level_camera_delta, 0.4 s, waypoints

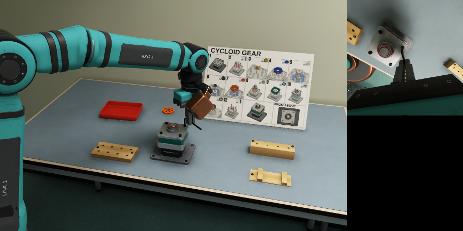R 53 613 1048, 0 100 0, 83 0 56, 4. Camera 749, 0 49 87, 100 1 0

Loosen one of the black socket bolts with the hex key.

R504502504499480500496
